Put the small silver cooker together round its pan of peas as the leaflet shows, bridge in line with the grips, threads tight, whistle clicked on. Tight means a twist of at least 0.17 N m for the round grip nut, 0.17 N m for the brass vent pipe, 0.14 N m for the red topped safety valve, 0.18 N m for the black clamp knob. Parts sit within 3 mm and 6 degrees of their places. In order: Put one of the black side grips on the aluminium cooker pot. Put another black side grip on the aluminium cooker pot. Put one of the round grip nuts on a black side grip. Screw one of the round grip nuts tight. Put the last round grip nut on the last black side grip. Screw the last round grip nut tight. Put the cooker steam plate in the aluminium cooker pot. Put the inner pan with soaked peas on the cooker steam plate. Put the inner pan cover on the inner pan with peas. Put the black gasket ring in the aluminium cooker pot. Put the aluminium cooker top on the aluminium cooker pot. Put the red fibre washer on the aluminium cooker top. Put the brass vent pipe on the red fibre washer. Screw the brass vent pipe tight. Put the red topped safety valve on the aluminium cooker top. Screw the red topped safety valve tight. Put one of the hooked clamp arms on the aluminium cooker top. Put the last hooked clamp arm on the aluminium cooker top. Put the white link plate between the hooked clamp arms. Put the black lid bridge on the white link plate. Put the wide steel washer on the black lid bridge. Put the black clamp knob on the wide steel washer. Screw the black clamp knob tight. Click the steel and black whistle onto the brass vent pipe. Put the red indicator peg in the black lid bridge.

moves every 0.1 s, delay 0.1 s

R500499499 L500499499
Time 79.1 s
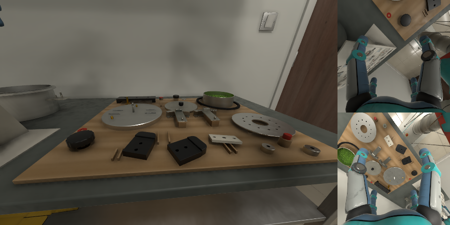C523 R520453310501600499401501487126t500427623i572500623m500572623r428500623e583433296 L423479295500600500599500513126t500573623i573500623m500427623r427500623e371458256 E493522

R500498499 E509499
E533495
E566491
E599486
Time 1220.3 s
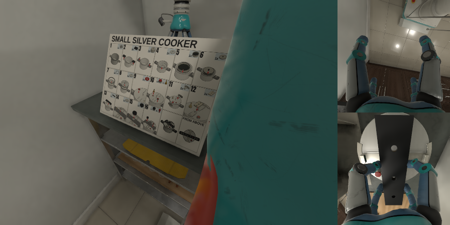C538 R510526392499600501594501533068t500460623i541500623m500541623r459500623e570459354 L411538191500600499586501550126t500573623i573500623m500427623r427500623e404469121 E440538

R500499501
R499500502
R498500502
R497500502
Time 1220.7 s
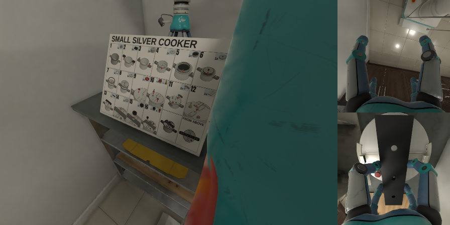C538 R510526392499600501594501533068t500460623i541500623m500541623r459500623e570459354 L411538191500600499586501550126t500573623i573500623m500427623r427500623e404469121 E440538

R496501502i476501494r523501494
R496502502501499500500i476501494r523501494
R496503503i476501494r523501494
R496503502i476501494r523501494
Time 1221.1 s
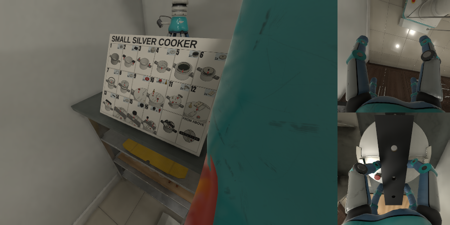C538 R508528393499600501594500534068t500460623i541500623m500541623r459500623e568462355 L411538191500600499586501550126t500573623i573500623m500427623r427500623e404469121 E440538

R497503501i476501494r523501494
R498504501i476501494r523501494
R499503501i476501494r523501494
R500503500i476501494r523501494
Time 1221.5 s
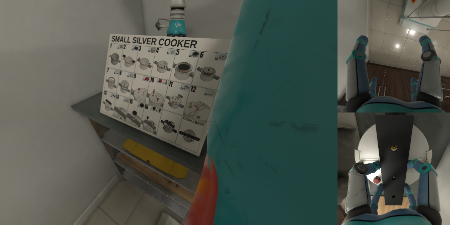C538 R506530394499600501594500534068t500460623i541500623m500541623r459500623e567464356 L411538191500600499586501550126t500573623i573500623m500427623r427500623e404469121 E440538

R500502500i476501494r523501494
R500501500i476501494r523501494
R500500500i476501494r523501494
R501499499i476501494r523501494
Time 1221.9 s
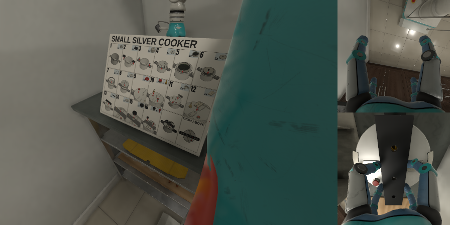C538 R506532394499600501594500534068t500460623i541500623m500541623r459500623e566465356 L411538191500600499586501550126t500573623i573500623m500427623r427500623e404469121 E440538

R501498499i476501494r523501494
Ri476501494r523501494
Ri476501494r523501494
Ri476501494r523501494
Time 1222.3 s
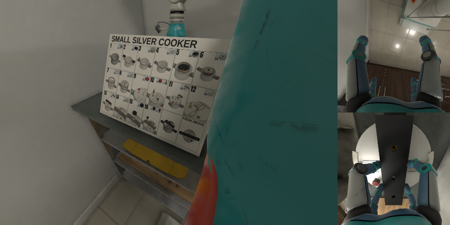C538 R506532394499600501594500534068t500460623i541500623m500541623r459500623e566465356 L411538191500600499586501550126t500573623i573500623m500427623r427500623e404469121 E440538

Ri476501494r523501494
Ri476501494r523501494
Ri476501494r523501494
R500499500i476501494r523501494
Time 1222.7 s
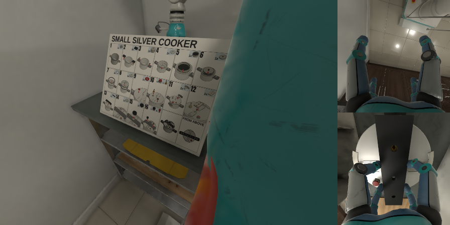C538 R506532394499600501594500534068t500460623i541500623m500541623r459500623e566465356 L411538191500600499586501550126t500573623i573500623m500427623r427500623e404469121 E440538

Ri476501494r523501494
R500499499i476501494r523501494
R501499499i476501494r523501494
Ri476501494r523501494
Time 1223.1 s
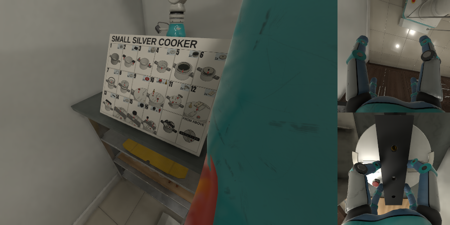C538 R506533394499600501594500534068t500460623i541500623m500541623r459500623e566466357 L411538191500600499586501550126t500573623i573500623m500427623r427500623e404469121 E440538

R501499500i476501494r523501494
Ri476501494r523501494
R500500499i476502494r523502494
Ri476502494r523502494
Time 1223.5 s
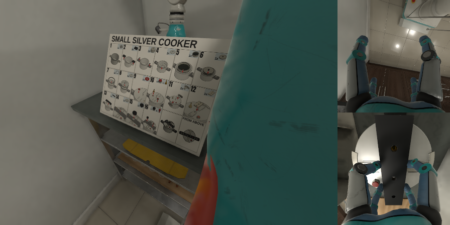C538 R506533394499600501594500534068t500460623i541500623m500541623r459500623e566466357 L411538191500600499586501550126t500573623i573500623m500427623r427500623e404469121 E440538

R501499500i476502494r523502494
R501499500i476502494r523502494
R500500500t500515497i476502494r523502494
R500500499i476502494r523502494
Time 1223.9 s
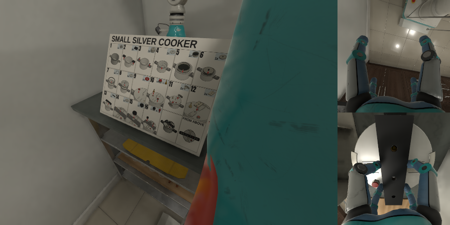C538 R506534394499600501594500534068t500460623i541500623m500541623r459500623e566466357 L411538191500600499586501550126t500573623i573500623m500427623r427500623e404469121 E440538

R500499499i476502494m501476494r523502494
R501499500i476502494m501476494r523502494
R501499500i476502494m501476494r523502494
R501499500i476502494m501476494r523502494
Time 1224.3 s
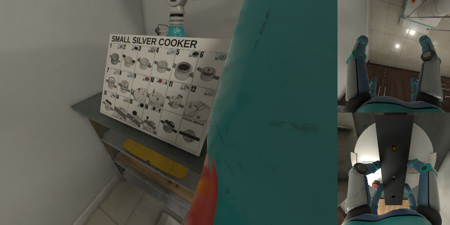C538 R506535394499600501594500534068t500460623i541500623m500541623r459500623e566466357 L411538191500600499586501550126t500573623i573500623m500427623r427500623e404469121 E440538

R501500500i476502494m501476494r523502494
Ri476502494m501476494r523502494
R500499499i476502494m501476494r524502494
R500499499i476502494m501476494r524502494
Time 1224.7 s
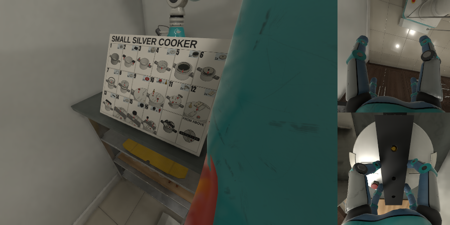C538 R506535394499600501594500534068t500460623i541500623m500541623r459500623e566467357 L411538191500600499586501550126t500573623i573500623m500427623r427500623e404469121 E440538

Ri476502494m501476494r523502494
R501499500i476502494m501476494r523502494
R501500499i476502494m501476494r523502494
Ri476502494m501476494r523502494
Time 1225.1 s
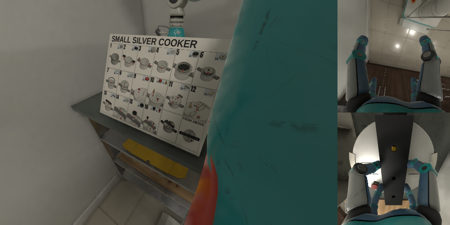C538 R506536394499600501594500534068t500460623i541500623m500541623r459500623e566467357 L411538191500600499586501550126t500573623i573500623m500427623r427500623e404469121 E440538

R500499499i476502494m501476494r523502494
Ri476502494m501476494r523502494
Ri476502494m501476494r523502494
Ri476502494m501476494r523502494
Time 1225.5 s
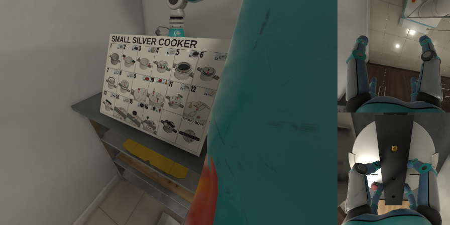C538 R506536394499600501594500534068t500460623i541500623m500541623r459500623e566467357 L411538191500600499586501550126t500573623i573500623m500427623r427500623e404469121 E440538

Ri476502494m501476494r523502494
Ri476502494m501476494r523502494
R501499500i476502494m501476494r523502494
Ri476502494m501476494r523502494
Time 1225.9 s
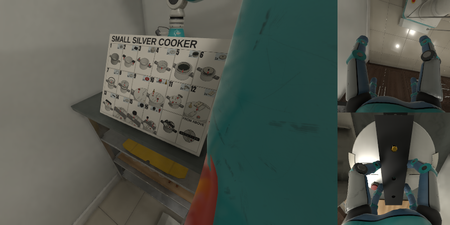C538 R506536394499600501594500534068t500460623i541500623m500541623r459500623e566467357 L411538191500600499586501550126t500573623i573500623m500427623r427500623e404469121 E440538

R501500500i476502494m501476494r523502494
R501501500i476502494m501476494r523502494
R501502500i476502494m501476494r523502494
R500502500i476502494m501476494r523502494
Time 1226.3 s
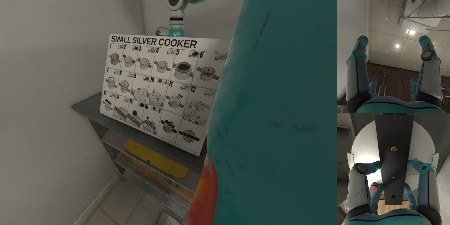C538 R506537394499600501594500534068t500460623i541500623m500541623r459500623e566468357 L411538191500600499586501550126t500573623i573500623m500427623r427500623e404469121 E440538

R500501500i476502494m501476494r523502494
R500501500i476502494m501476494r524502494
R500501499i476502494m501476494r524502494
R501500499i476502494m501476494r523502494
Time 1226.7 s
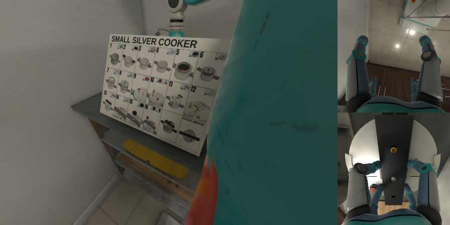C538 R506539394499600501594500534068t500460623i541500623m500541623r459500623e566468357 L411538191500600499586501550126t500573623i573500623m500427623r427500623e404469121 E440538

R501500499i476502494m501476494r523502494
Ri476502494m501476494r523502494
R500500499i476502494m501476494r523502494
Ri476502494m501476494r523502494
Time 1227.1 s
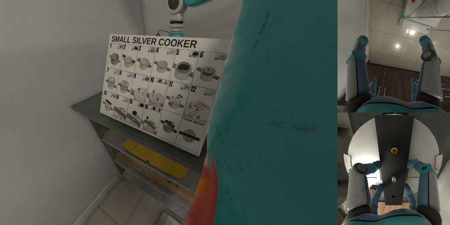C538 R506540394499600501594500534068t500460623i541500623m500541623r459500623e566469357 L411538191500600499586501550126t500573623i573500623m500427623r427500623e404469121 E440538

Ri476502494m501476494r523502494
R501498500i476502494m501476494r524502494
R501499500i476502494m501476494r524502494
R500500500i476502494m501476494r523502494
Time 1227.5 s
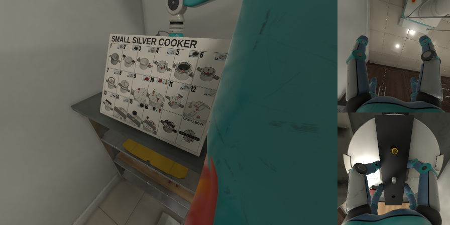C538 R506540394499600501594500534068t500460623i541500623m500541623r459500623e566469357 L411538191500600499586501550126t500573623i573500623m500427623r427500623e404469121 E440538

R500500500i476502494m501476494r523502494
Ri476502494m501476494r523502494
R501499500i476502494m501476494r523502494
Ri476502494m501476494r524502494
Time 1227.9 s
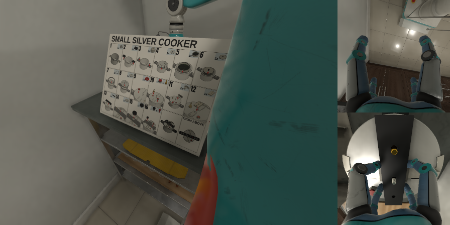C538 R506541394499600501594500534068t500460623i541500623m500541623r459500623e565469357 L411538191500600499586501550126t500573623i573500623m500427623r427500623e404469121 E440538

R501500500i476502494m501476494r524502494
Ri476502494m501476494r523502494
R501498500i476502494m501476494r523502494
Ri476502494m501476494r523502494
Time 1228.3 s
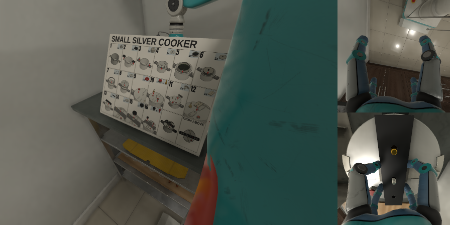C538 R506541394499600501594501534068t500460623i541500623m500541623r459500623e565470357 L411538191500600499586501550126t500573623i573500623m500427623r427500623e404469121 E440538

R500499500i476502494m501476494r523502494
Ri476502494m501476494r523502494
Ri476502494m501476494r523502494
Ri476502494m501476494r523502494
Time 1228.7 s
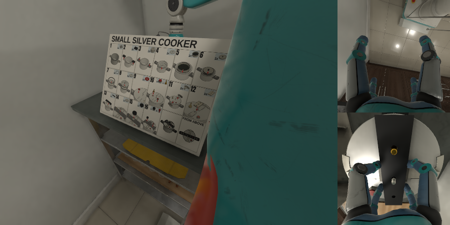C538 R506541394499600501594500534068t500460623i541500623m500541623r459500623e565470357 L411538191500600499586501550126t500573623i573500623m500427623r427500623e404469121 E440538

Ri476502494m501476494r523502494
Ri476502494m501476494r523502494
Ri476502494m501476494r523502494
Ri476502494m501476494r523502494
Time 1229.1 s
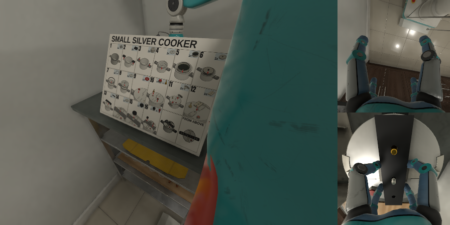C538 R506541394499600501594500534068t500460623i541500623m500541623r459500623e565470357 L411538191500600499586501550126t500573623i573500623m500427623r427500623e404469121 E440538

Ri476502494m501476494r523502494
Rt500512497i481502495m501481495r519502495
Rt500505499i492501499m500492499r507501499
Rt500499500i501500500m500501500r499500500
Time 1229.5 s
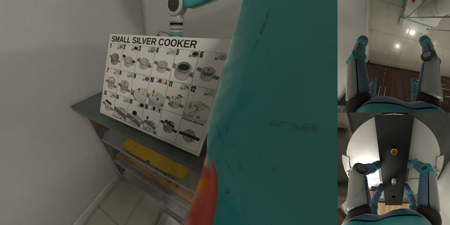C538 R506541394499600501594500534068t500460623i541500623m500541623r459500623e565470357 L411538191500600499586501550126t500573623i573500623m500427623r427500623e404469121 E440538

Rt500498500i502500500m500502500r498500500
Rt500497500i503500500m500503500r497500500
Rt500496500i504500500m500504500r496500500
Rt500492500i508500500m500507500r492500500
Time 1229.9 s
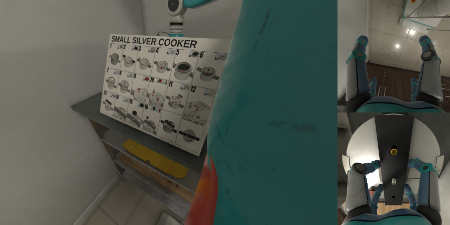C538 R506541394499600501594500534073t500457623i544500623m500543623r457500623e565470357 L411538191500600499586501550126t500573623i573500623m500427623r427500623e404469121 E440538

Rm500507500
Rt500496500i503500500m500504500r496500500
Rr499500500
hold
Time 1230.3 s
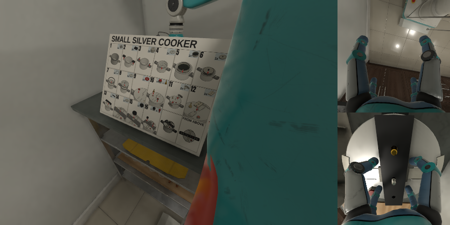C538 R506541394499600501594500534087t500450623i550500623m500550623r450500623e565470357 L411538191500600499586501550126t500573623i573500623m500427623r427500623e404469121 E440538

hold
hold
hold
hold
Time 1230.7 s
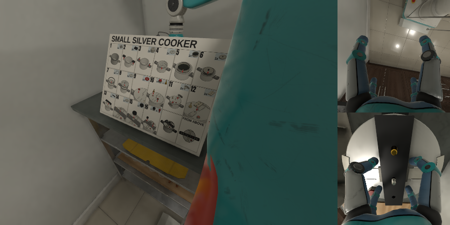C538 R506541394499600501594500534087t500450623i550500623m500550623r450500623e565470357 L411538191500600499586501550126t500573623i573500623m500427623r427500623e404469121 E440538

hold
R501496499
R500493499
R500490500
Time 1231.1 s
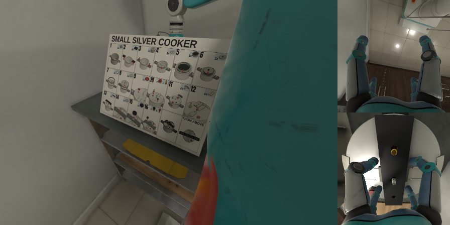C538 R506541394499600501594500534087t500450623i550500623m500550623r450500623e565469357 L411538191500600499586501550126t500573623i573500623m500427623r427500623e404469121 E440538

R500488500
R500487500
R501486500
R502485500
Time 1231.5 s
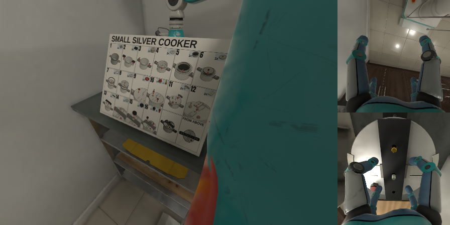C538 R506537394499600501594500534087t500450623i550500623m500550623r450500623e566468357 L411538191500600499586501550126t500573623i573500623m500427623r427500623e404469121 E440538

R503486501
R505488502
R507491504500501500500
R509492506499502500500
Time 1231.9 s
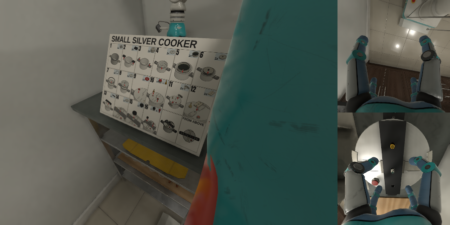C538 R507531395499600501594500534087t500450623i550500623m500550623r450500623e567465356 L411538191500600499586501550126t500573623i573500623m500427623r427500623e404469121 E440538

R511492507499502500500
R512493508500502500500
R512494509500502500500
R511495508500503500500
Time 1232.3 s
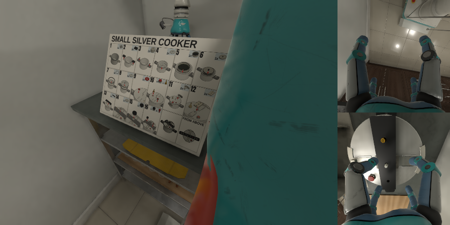C538 R511529398499600501595501531087t500450623i550500623m500550623r450500623e568463355 L411538191500600499586501550126t500573623i573500623m500427623r427500623e404469121 E440538

R511496508500503500500
R512497507500503500500
R513498507500504500500
R513498507500504500500
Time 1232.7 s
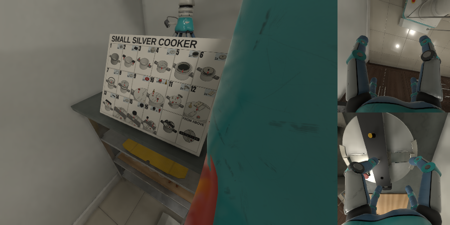C538 R516528402499600501596501527087t500450623i550500623m500550623r450500623e570461355 L411538191500600499586501550126t500573623i573500623m500427623r427500623e404469121 E440538

R513497507500504500500
R514497507500504500500
R513498506500504500500
R511498505500503500500
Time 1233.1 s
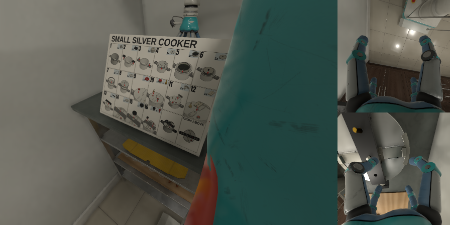C538 R521527405499600500598501521087t500450623i550500623m500550623r450500623e571460354 L411538191500600499586501550126t500573623i573500623m500427623r427500623e404469121 E440538

R510497505500502500500
R508497504500502500500
R506498502
hold
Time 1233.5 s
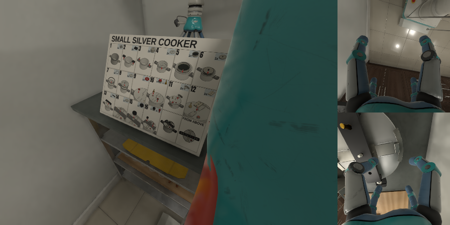C538 R526527407499600500599501517087t500450623i550500623m500550623r450500623e572459353 L411538191500600499586501550126t500573623i573500623m500427623r427500623e404469121 E440538

R501498500
hold
hold
hold
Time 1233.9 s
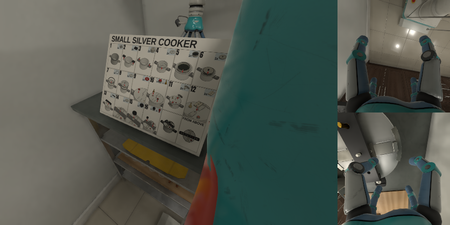C538 R526527407499600500599501517087t500450623i550500623m500550623r450500623e572458353 L411538191500600499586501550126t500573623i573500623m500427623r427500623e404469121 E440538

B498500500
B494500500
B488500501
B480500501
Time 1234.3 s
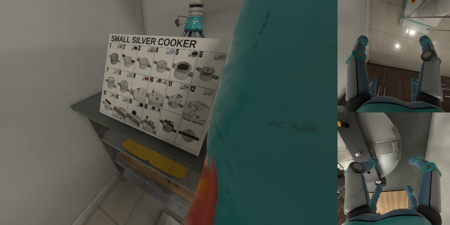C538 R527527407499600500599501517087t500450623i550500623m500550623r450500623e573458353 L412538191500600499586501550126t500573623i573500623m500427623r427500623e404469120 E440538

B473500502
B467500504
B461499505
B455499505
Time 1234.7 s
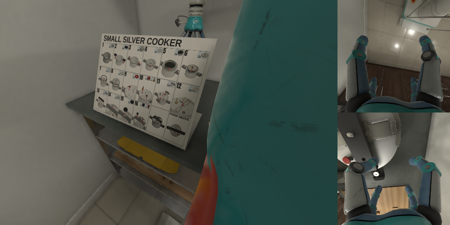C538 R528523405499600500598501518087t500450623i550500623m500550623r450500623e574455352 L415534188500600499586501551126t500573623i573500623m500427623r427500623e408465117 E440538

B450499505
B444499504
B440499504
B437499504
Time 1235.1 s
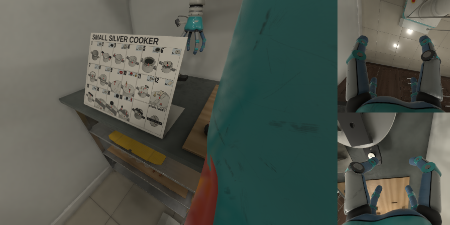C538 R531529408499600500599501517087t500450623i550500623m500550623r450500623e577461354 L416540192500600499586501550126t500573623i573500623m500427623r427500623e409471121 E440538

B433499504
B430499504
B429499503
B428500503
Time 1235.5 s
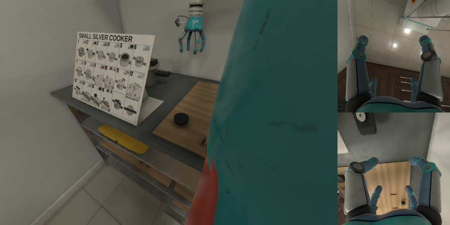C539 R537523407499600500598501518087t500450623i550500623m500550623r450500623e583454353 L424534190500600499586501551126t500573623i573500623m500427623r427500623e416465119 E440538

B428500503
B428500504
B429500504
B431500504
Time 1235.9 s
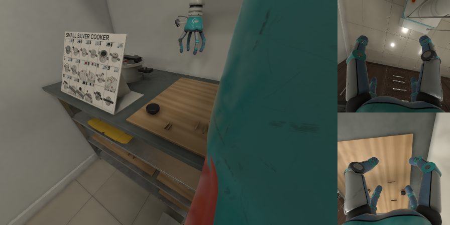C538 R532528403499600500599501517087t500450623i550500623m500550623r450500623e578460349 L417539187500600499586501550126t500573623i573500623m500427623r427500623e409470116 E440538

B432500504
B436500504
B439499504
B443499504
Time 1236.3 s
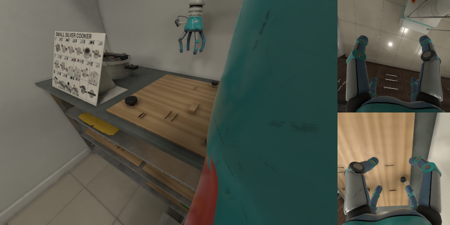C537 R530525411499600500599501516087t500450623i550500623m500550623r450500623e575457356 L413536196499600499587501549126t500573623i573500623m500427623r427500623e404467126 E440538

B449500502
B454500502
B459500503
B466500503
